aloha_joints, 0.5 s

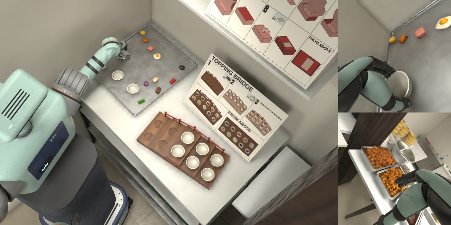R joints 82 84 -67 141 -142 92 -126, 389 -210 284, 0 0 -100, 100 0 0, 81, tips 13 -10 103, 18 89 104, 3 89 105. L joints -23 8 77 109 38 -93 57, -49 669 38, 0 0 -100, 23 -97 0, 47, tips 13 -9 104, 18 -69 105, 3 -70 105. Torso joints 325. Base. Camera 590 -222 1448, -18 44 -88, 90 44 3
[-0.409, 0.140, 1.346, 1.909, 0.668, -1.627, 0.999, 0.59, 0.013, -0.009, 0.104, 0.018, -0.069, 0.105, 0.003, -0.070, 0.105, 1.426, 1.461, -1.170, 2.463, -2.486, 1.609, -2.199, 1.00, 0.013, -0.010, 0.103, 0.018, 0.089, 0.104, 0.003, 0.089, 0.105, 0.325, 0.000, 0.000, 0.000]

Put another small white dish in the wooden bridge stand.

[-0.339, 0.193, 1.376, 2.047, 0.747, -1.916, 1.136, 0.41, 0.013, -0.020, 0.103, 0.017, -0.061, 0.104, 0.004, -0.065, 0.104, 1.426, 1.461, -1.170, 2.462, -2.486, 1.608, -2.200, 1.00, 0.013, -0.010, 0.103, 0.018, 0.089, 0.104, 0.003, 0.089, 0.105, 0.325, 0.000, 0.000, 0.000]
